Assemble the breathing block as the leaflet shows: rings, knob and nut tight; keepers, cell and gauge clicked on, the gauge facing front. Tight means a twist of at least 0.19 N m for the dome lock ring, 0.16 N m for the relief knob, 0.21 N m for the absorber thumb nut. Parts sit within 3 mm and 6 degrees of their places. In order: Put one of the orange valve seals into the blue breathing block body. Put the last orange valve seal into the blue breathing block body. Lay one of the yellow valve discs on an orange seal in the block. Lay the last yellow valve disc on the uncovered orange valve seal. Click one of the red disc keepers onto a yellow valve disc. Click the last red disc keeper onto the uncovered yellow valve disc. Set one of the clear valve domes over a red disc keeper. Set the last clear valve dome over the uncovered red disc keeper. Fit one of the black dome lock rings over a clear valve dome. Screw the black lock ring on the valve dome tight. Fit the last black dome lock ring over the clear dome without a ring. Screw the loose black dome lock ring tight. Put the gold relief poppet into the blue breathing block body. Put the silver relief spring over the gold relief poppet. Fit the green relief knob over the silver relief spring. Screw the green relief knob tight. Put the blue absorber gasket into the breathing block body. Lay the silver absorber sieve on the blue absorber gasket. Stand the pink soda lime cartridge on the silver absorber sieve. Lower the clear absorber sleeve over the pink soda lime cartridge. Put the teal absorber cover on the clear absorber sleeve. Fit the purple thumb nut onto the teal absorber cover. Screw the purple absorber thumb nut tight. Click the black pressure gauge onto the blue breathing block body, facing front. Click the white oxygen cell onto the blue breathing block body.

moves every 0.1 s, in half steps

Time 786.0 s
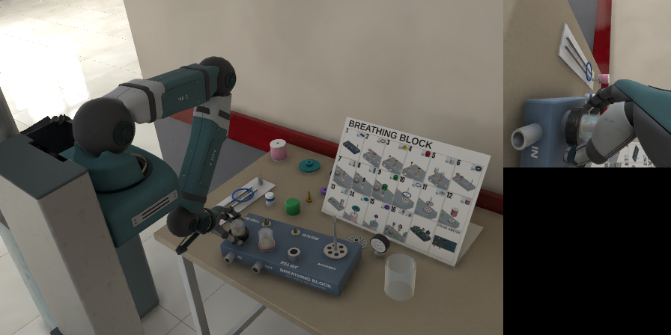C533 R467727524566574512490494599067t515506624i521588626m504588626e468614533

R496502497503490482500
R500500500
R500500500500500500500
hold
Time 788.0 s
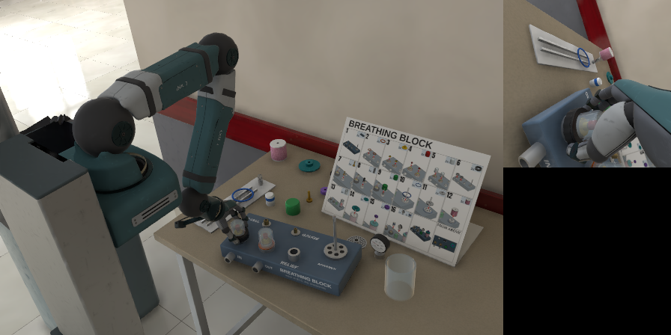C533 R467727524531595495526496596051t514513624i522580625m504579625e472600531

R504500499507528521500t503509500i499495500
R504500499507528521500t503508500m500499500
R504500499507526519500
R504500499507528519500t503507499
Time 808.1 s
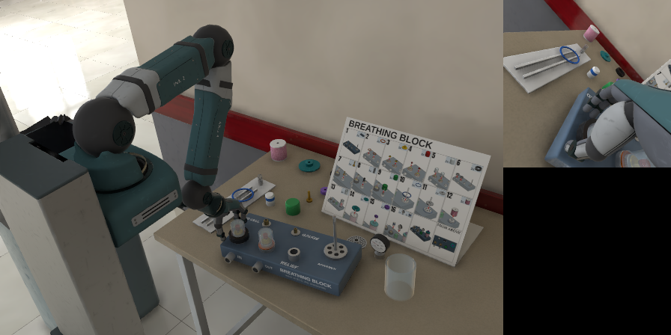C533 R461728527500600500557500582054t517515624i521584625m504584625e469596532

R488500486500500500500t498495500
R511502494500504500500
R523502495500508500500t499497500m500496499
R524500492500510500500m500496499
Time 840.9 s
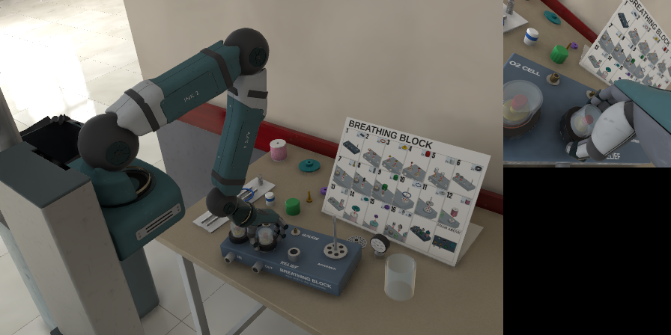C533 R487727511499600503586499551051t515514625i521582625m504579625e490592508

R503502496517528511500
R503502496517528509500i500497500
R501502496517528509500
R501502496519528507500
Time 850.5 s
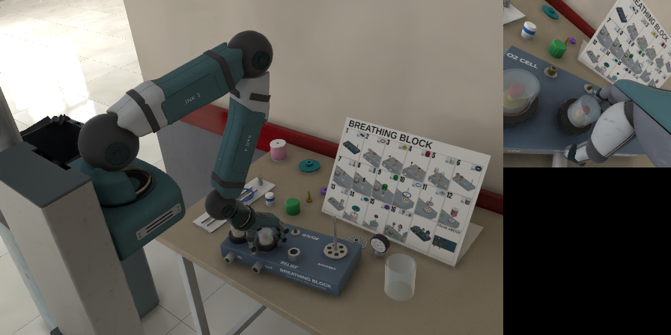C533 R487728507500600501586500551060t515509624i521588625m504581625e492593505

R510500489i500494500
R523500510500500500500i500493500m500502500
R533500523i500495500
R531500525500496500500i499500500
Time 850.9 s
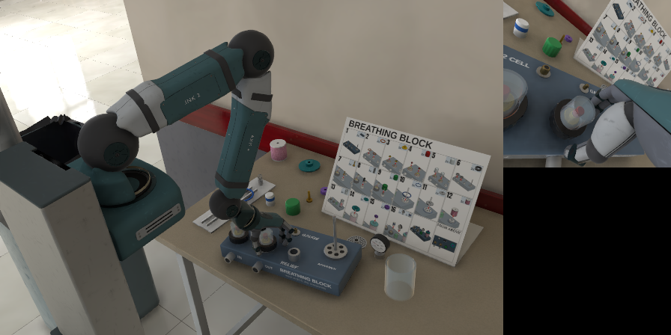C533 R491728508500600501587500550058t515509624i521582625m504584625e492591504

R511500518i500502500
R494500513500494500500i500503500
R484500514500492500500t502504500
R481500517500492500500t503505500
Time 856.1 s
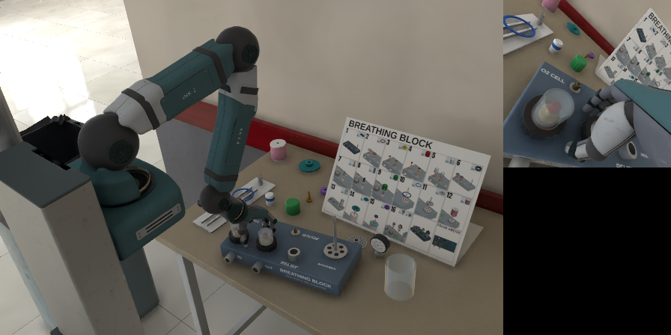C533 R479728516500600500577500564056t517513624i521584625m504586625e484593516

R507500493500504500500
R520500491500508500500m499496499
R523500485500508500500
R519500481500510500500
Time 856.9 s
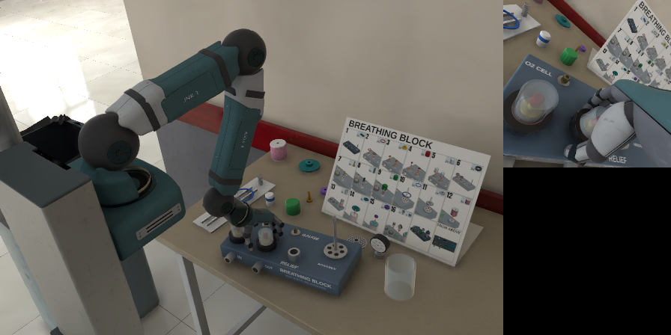C533 R484728513500600500581500558061t515510624i521585625m504587625e488593511

hold
Rm500492499
Rm500492499
Rm500491499
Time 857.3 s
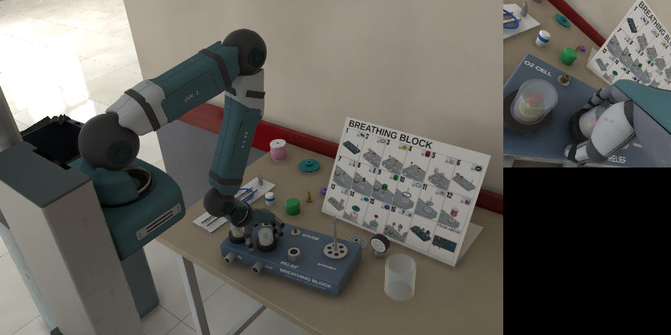C533 R484728513500600500581500558061t515510624i521585625m503587625e488593511

R504500486500504500500i501498501
R512500476500510500500m501491499
R513498470500512502500m501491499
R509498471500510502500i500496500
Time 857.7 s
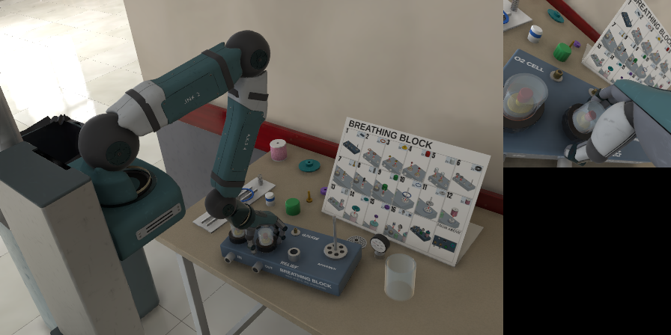C533 R486728510500600500584500555060t515510624i522587626m504583625e490593507

R502500472500508500500i499495500
R496500473500508500500i499494500m500501500
R506500487i499492500m500506501
R521500505m500507501
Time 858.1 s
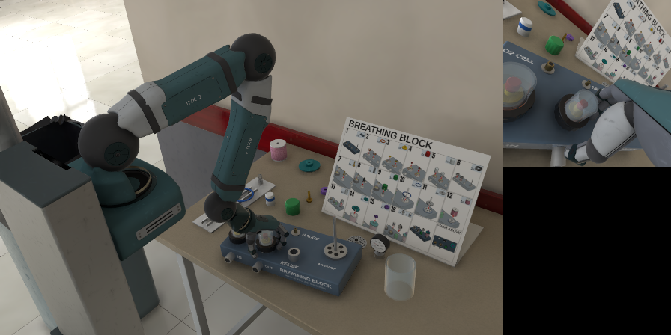C533 R487728505500600501587500549058t515510624i521588626m504578625e492594504

R531500521500498500500i500493499
R533500525500496500500i500499499
R515500521500496500500i500503500
R496500516500494500500i500505500
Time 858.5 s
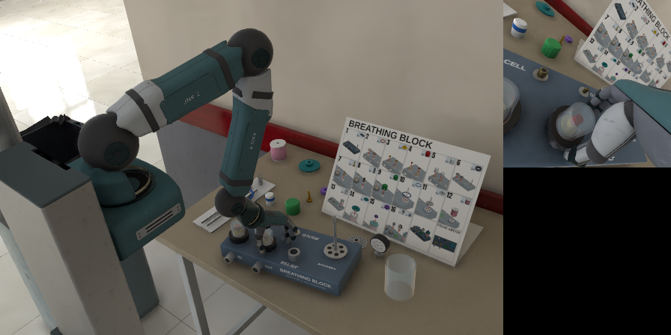C533 R492728510500600500586500551061t514507624i521581625m504584625e491591505

R483500516500494500500
R481500515500492500500t504503501
R483500518500492500500t505504501
R487500520500492500500t505505501
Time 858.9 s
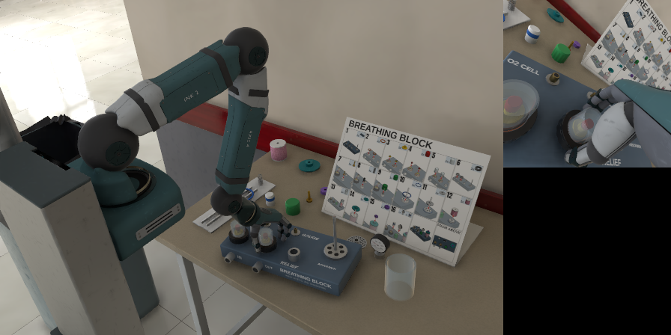C533 R489728513500600500583500556063t513506624i521584625m504584625e489591508

R490500523502492500500t505506500
R492500525502494500500t504507500
R496500526502494500500
R498500524500494500500t502508500
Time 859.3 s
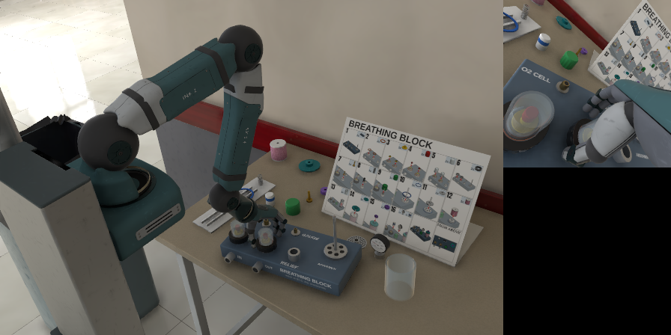C533 R486728517499600500580500560063t517507624i521584625m504584625e486591512

R488500512500494500500t501508500
R472500498500494498500t500508500
R459500488500494500500t499504500
R458500485500496500500t498498500
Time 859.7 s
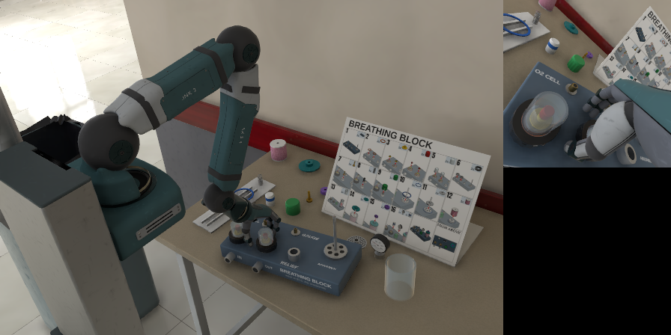C533 R481728517500600500577500564055t518514625i521585625m504584625e485592515

R479500489t497495500
R505500493500504500500
R520500491500508500500
R522500487500508500500m499497499
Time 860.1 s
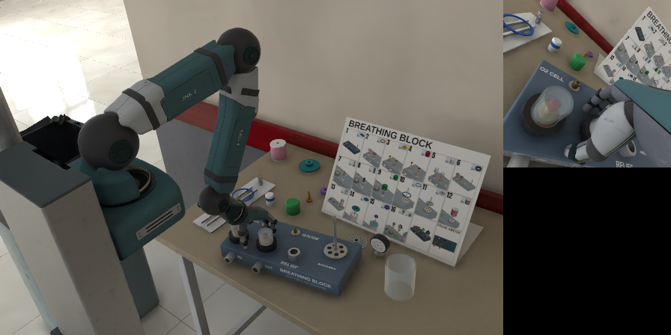C533 R481728516500600500578500562061t515510625i521585625m505587626e485593514

R519500483500510500500m499496499
R516500478500510500500
R516500474500510500500m499495500
R519500471500512500500m499494500
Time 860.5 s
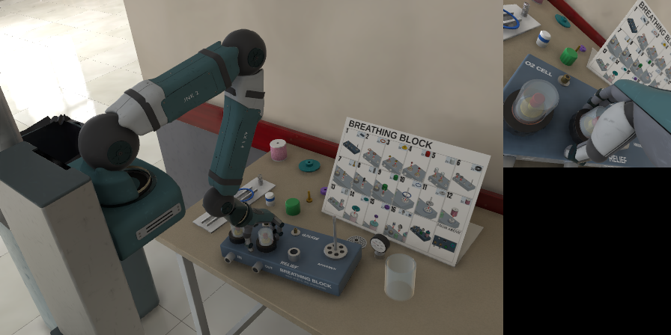C533 R484728512500600500582500557062t515509625i521586625m504587625e488593510

R515500470500512500500m499493500
R509500471500510500500i500497500m499495499
R503500470498508500500i499495501m500498500
R498500471498508500500m500502500
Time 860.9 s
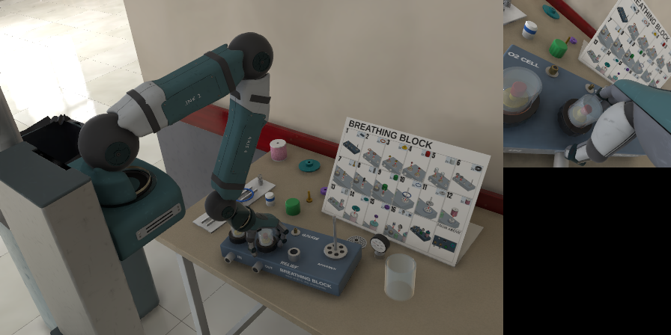C533 R487728507500600500586500551060t515509625i522589625m503581625e492594505

R508500487i499493501m501503501
R521500509i500492500m501503500
R531500523500498500500
R533500525i500500499
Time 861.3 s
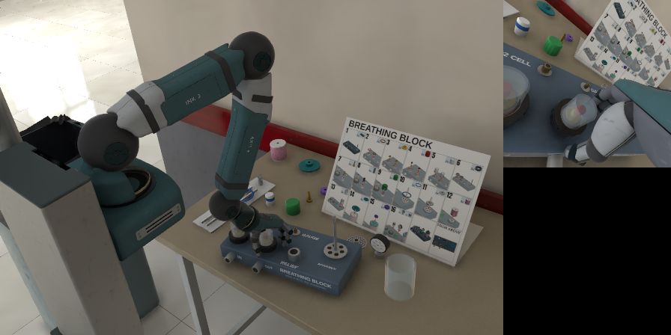C533 R490728508500600500587500550058t515509625i521581626m504584625e492592504

R515500519500496500500i500503500
R494500513500494500500
R484500514500494500500t502504500
R481500517500494500500t504504500
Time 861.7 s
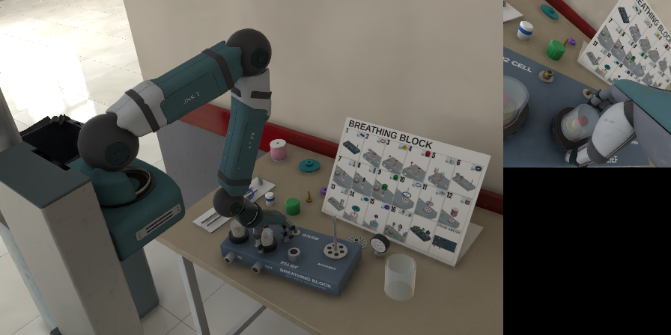C533 R490729511500600500585500553063t512506624i521584626m504584625e490592506

R485500520500492500500t505505500
R487500520500492500500t505506500
R490500523500492500500t505507500
R492500523500494500500t504508500
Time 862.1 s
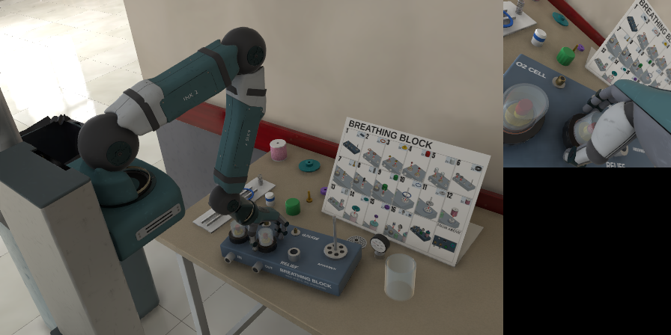C533 R487729515500600500581500558063t515506624i521584626m504584625e488592511

R497500518500496500500
Rt502508500
Rt500508500
Rt499508500
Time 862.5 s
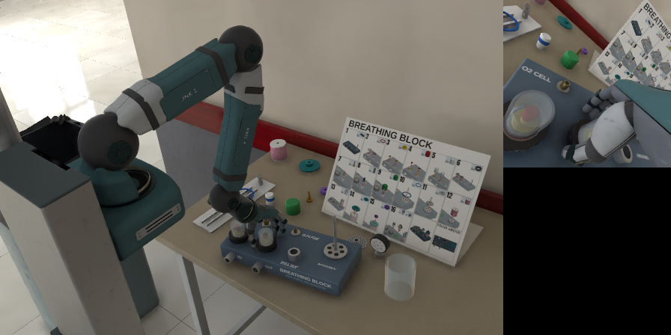C533 R487729517499600500580501560061t518507624i521584626m504584625e487591512

Rt498508500
R500498510500498500500t498509500
R501498518500496500500t498509500
R488500512500494498500t497509500
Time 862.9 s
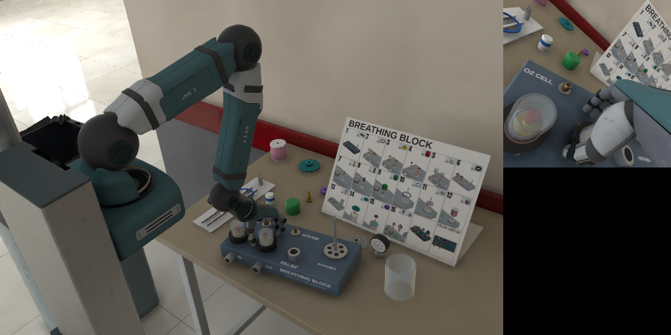C533 R486729518499600500579501561060t518509624i521584626m504584625e486591513

R472500500500494498500
R461500488500496500500t497506500
R460500484500496500500t499498500
R478500488500500500500t500494500
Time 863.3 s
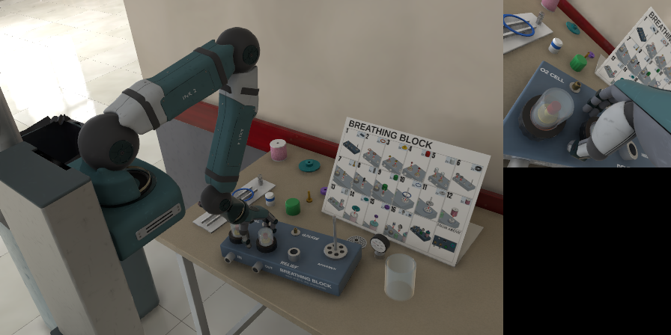C533 R480729517500600500577500564052t514517624i521584626m504584625e484594516

R505500493500504500500t501493500
R520502491500506500500m499497500
R522500487500508500500
R519500483500510500500t500499500m498496500
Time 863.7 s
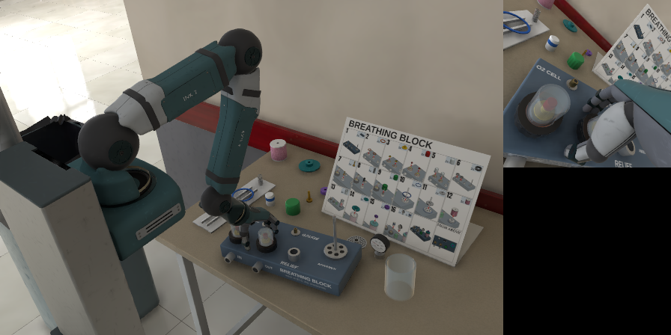C533 R482729515500600500579500561061t515510624i521584626m505587625e486594514

R518500478500510500500m499495500
R518500476500510500500
R518500472500512500500m500494499
R515500470500510500500
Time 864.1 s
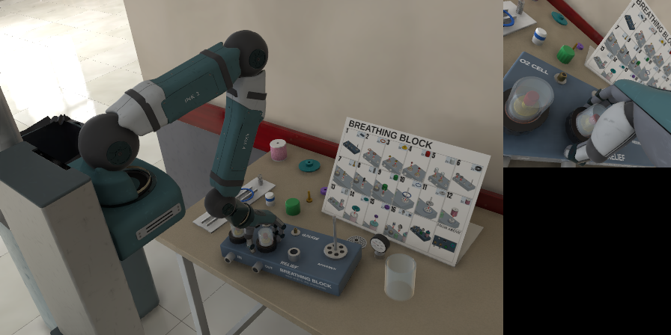C533 R486729511500600501583500555061t515509624i521586626m504585626e489593509

R509500469498510500500m500496499
R503500470500510502500m500499500
R498500471500508500500i500496500m500502501
R508500487i500494500m500503501
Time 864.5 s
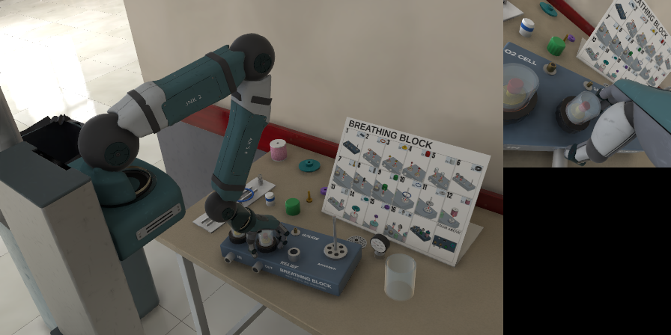C533 R487729506500600501587500550060t515509624i521588626m504582625e492594504

R521500507
R531500521i500495499
R533500525500498500500i500500499
R515498521500496500500i500502500
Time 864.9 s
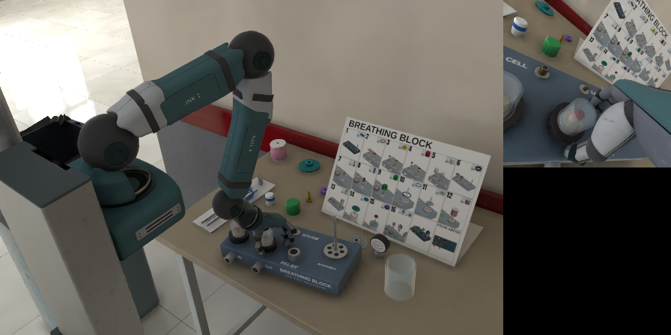C533 R492729509500600500587500550059t515508624i521581625m504584626e492592504

R494498515500494500500
R484500514500492500500t502504500
R481500515500492500500t504505500
R483500518500492500500
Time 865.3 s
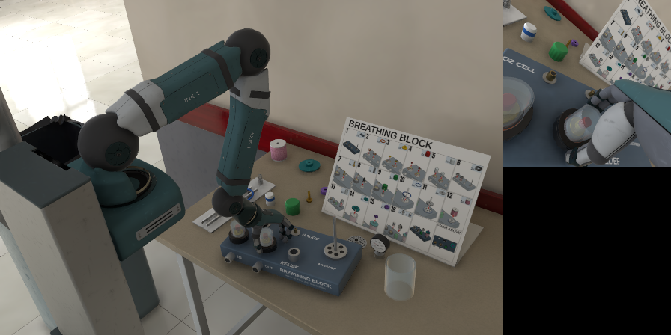C533 R490729512500600500584500555063t512506624i521584625m504584626e490592507

R485500520500492500500t505506500
R488500522500494500500t506506500
R492500525502494500500t506507501
R498500528500494500500t506508501
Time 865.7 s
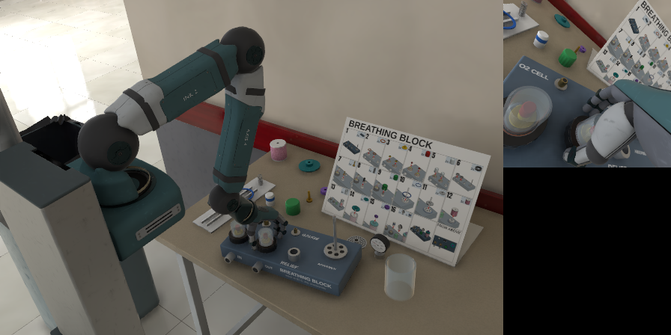C533 R487729516500600500581500559062t516506624i521584625m504584626e487592512

R498500524500494500500t503508500
R488500512500494500500
R472500498500494500500t500509500
R461500488500496500500t498503500
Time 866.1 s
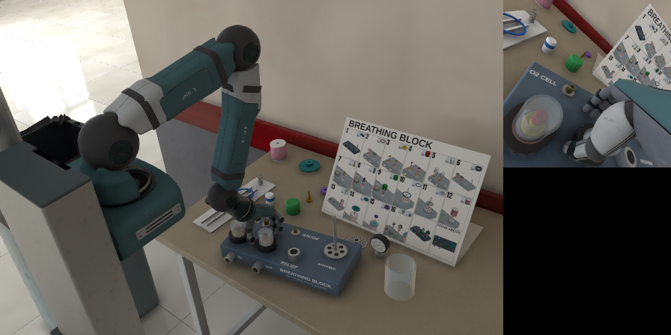C533 R484729518500600500578500563055t519513624i521584625m504584626e485592514

R458500485500496500500t497497500
R478500488500500500500t497495500
R505500493500504500500
R520502491500506500500m500497499
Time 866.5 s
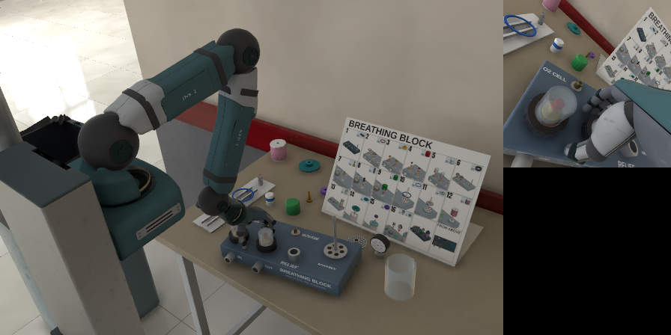C533 R479729516500600500577500563060t516511624i521584625m505587626e485594515

R522502487500508500500
R519500481500510500500m499497499
R518498478500510500500m499496499
R511500481m499495499
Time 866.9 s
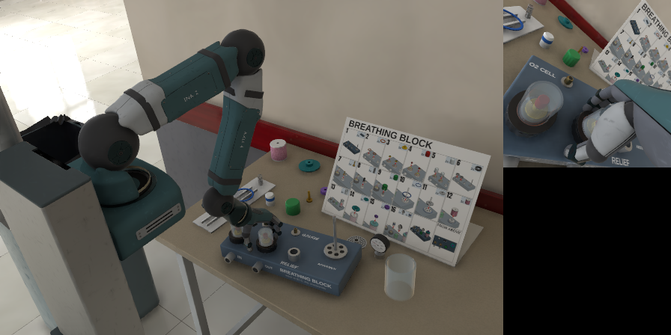C533 R483729514500600500580500559061t515510624i521584625m505588625e487594512

Rm499494499
R501500494m499494500
Rm499493500
Rt500496500i499503500m499496500
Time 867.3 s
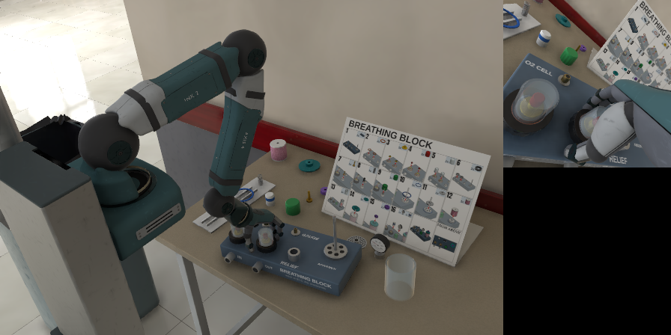C533 R484729513500600500581500558061t515510624i522585625m504587625e488594511

R509500493500502500500
R519502493499502496500t500497500i499503500
R517502495497496493500
R509500497493488493500m500501500
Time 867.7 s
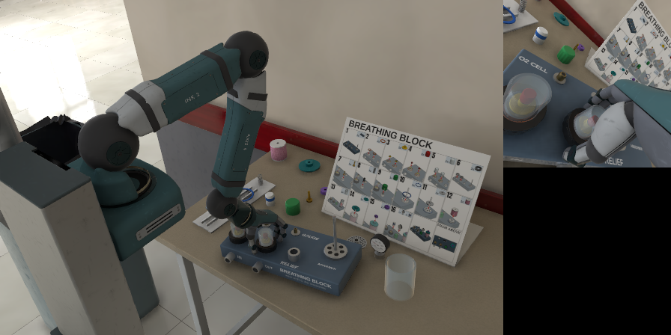C533 R487729512503600499580498560064t515507624i521588625m503583625e489594510

R502500500489480490500m501503500
R498500502488476488500m501504500
R498500502488476488500
R498500502488476488500
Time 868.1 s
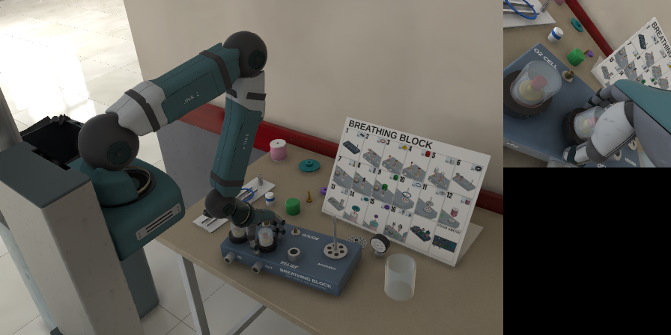C533 R487729512513599491568498573066t515506624i521588625m504587625e488594511

R497500504488476486500
R495500503490476484500
R496500501492480487500
R498500502494484489500
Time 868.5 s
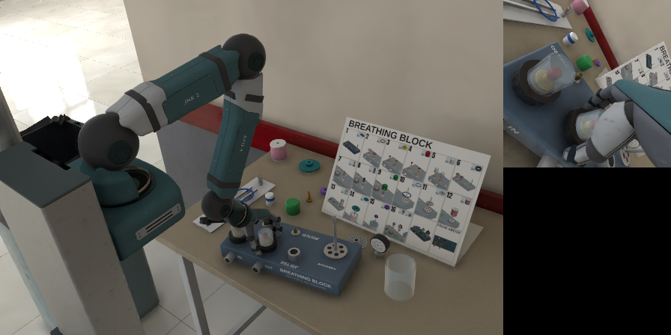C533 R487729512525596487555497583066t515506624i521588625m504587625e487596513

R500500500495490493500
R500500500
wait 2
R498500500t500505500i500491500m500491500
Ri500490500m500490500
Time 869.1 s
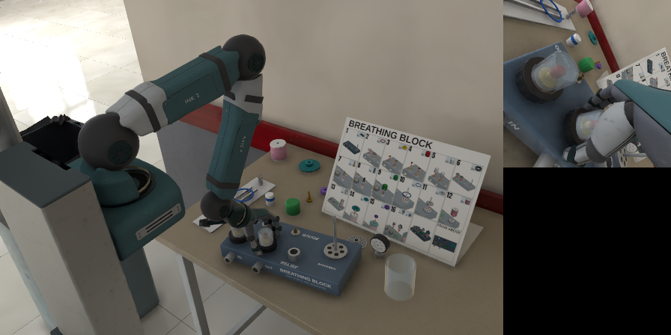C533 R487729512527595487553497585064t515507624i521586625m504586625e487597513

Rt500505500i501495500m500495500
Rt500504500i501496500m500496500
R500498500502504502500t499500500i500499500m499500500
R500498498503508505500t500507500i500495500m500497500
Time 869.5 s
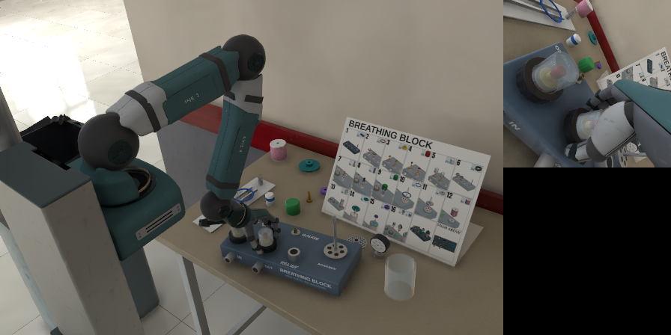C533 R487729512526596487554497584053t515511624i521580626m504579625e487597513

R500500498505512509500t501514499i499491499m500496499
R502500498507514509500t502519498i499488498m500494499
R502500498507516509500t503517498i499488498
R502498498507516509500t504519497i499486498m500492499
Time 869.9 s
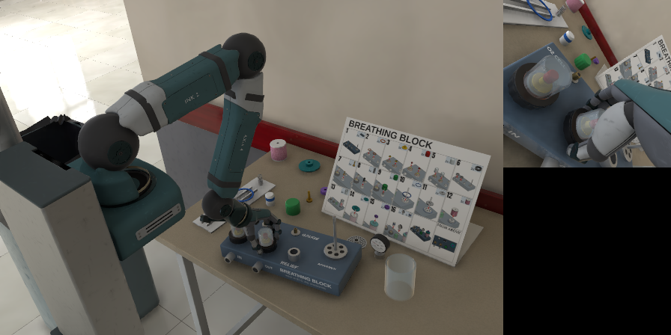C533 R486729512519598489562497579050t513513624i521579625m504578625e488595512

R503498496507516509500
R503500496507516509500t505519497
R503500496505512507500
R503498496503508505500t506518498i499487498m500493499
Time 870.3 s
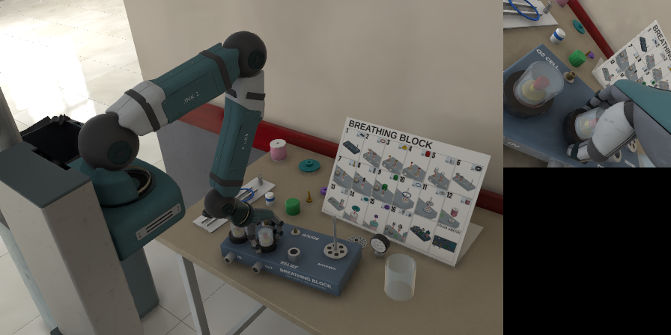C533 R487729512513599492569497573050t512513624i521579625m504577625e488594511

R500498498501506504500
R500500498501506504500t507517498i499488498m500494499
R501500496504506503500i499489499
R501498496504508503500t507516498
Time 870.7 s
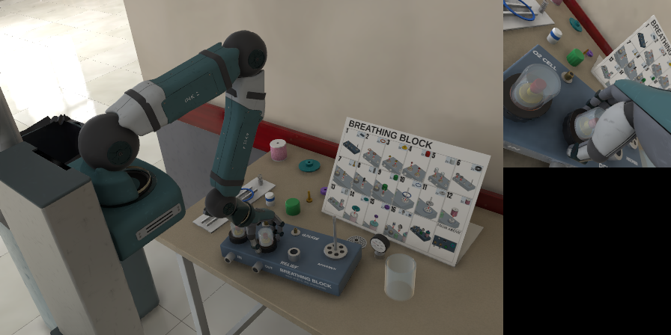C533 R487729512510599493572497570050t513512624i521579625m504577625e488594511

Rm500495499
R501500496501506504500t508515498i499490498
R501500496503508505500
Rt508514499
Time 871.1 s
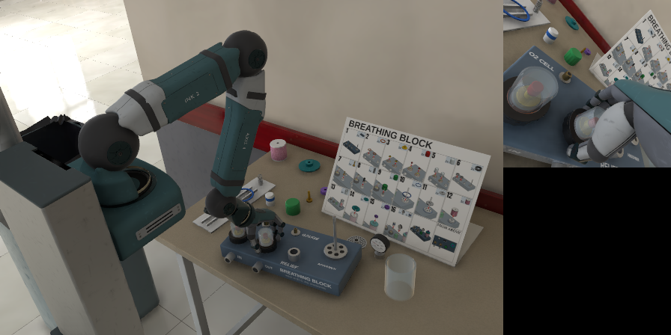C533 R487729512508600495575498567051t513512624i521579625m504578625e488594510

R500500500500500500500t509515498
hold
Ri499490499
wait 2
R500498498502504502500t509518498i499489498m500494499
